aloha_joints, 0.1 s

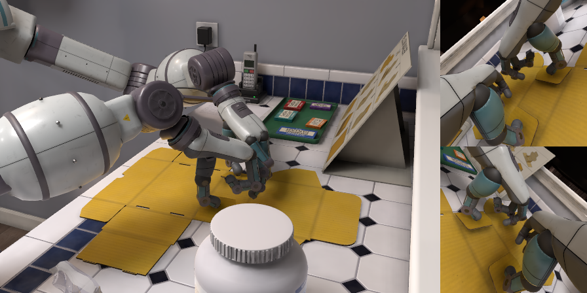R joints 100 22 -74 89 49 -59 29, 854 105 27, 15 3 -99, 78 61 14, 35, tips 23 20 140, 23 96 141, 8 54 93. L joints 78 43 -41 99 51 -67 11, 845 208 28, 16 -1 -99, -88 45 -15, 35, tips 23 -20 140, 23 -96 141, 8 -54 93. Torso joints 425. Base. Camera 1149 -580 474, -39 82 -41, 90 43 0
[1.353, 0.745, -0.717, 1.731, 0.885, -1.164, 0.189, 0.29, 0.023, -0.020, 0.140, 0.023, -0.096, 0.141, 0.008, -0.054, 0.093, 1.743, 0.392, -1.283, 1.550, 0.852, -1.034, 0.502, 0.29, 0.023, 0.020, 0.140, 0.023, 0.096, 0.141, 0.008, 0.054, 0.093, 0.425, 0.000, 0.000, 0.000]

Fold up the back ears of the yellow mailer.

[1.394, 0.777, -0.699, 1.683, 1.090, -1.171, -0.033, 0.29, 0.023, -0.020, 0.140, 0.023, -0.096, 0.141, 0.008, -0.054, 0.093, 1.773, 0.430, -1.258, 1.525, 1.064, -0.995, 0.252, 0.29, 0.023, 0.020, 0.139, 0.023, 0.096, 0.141, 0.008, 0.055, 0.093, 0.425, 0.000, 0.000, 0.000]
